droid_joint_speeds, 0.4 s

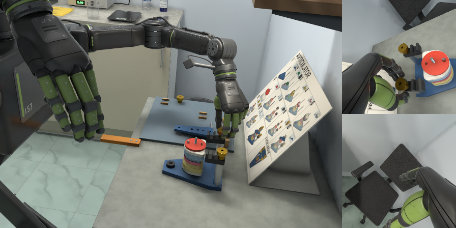R joints 148 61 -95 113 -84 115 -105, 356 -309 379, 0 0 -100, 86 -51 0, 96, tips 15 -12 123, 21 106 124, 4 106 125, -13 107 122, -28 104 102. L joints 90 40 -83 81 101 -63 -22, 570 138 123, 0 1 -100, -50 87 1, 30, tips 16 -25 124, 24 -70 125, 7 -69 125, -10 -41 59, -22 -41 54. Torso joints 380. Base. Camera 583 -726 645, -16 85 -49, 97 22 7

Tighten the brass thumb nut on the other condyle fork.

[-0.01, 0.00, 0.00, 0.01, 0.00, -0.01, 0.00, 0.00, 0.000, 0.000, 0.000, 0.000, 0.000, 0.000, 0.000, 0.000, 0.000, 0.000, 0.000, 0.000, 0.000, 0.000, 0.000, 0.14, 0.02, -0.21, 0.59, -1.27, -0.12, 2.47, 0.69, 0.000, 0.000, 0.000, 0.000, 0.000, 0.000, 0.000, 0.000, 0.000, 0.000, 0.001, 0.008, -0.001, 0.000, 0.006, 0.003, 0.000, 0.000, 0.000]
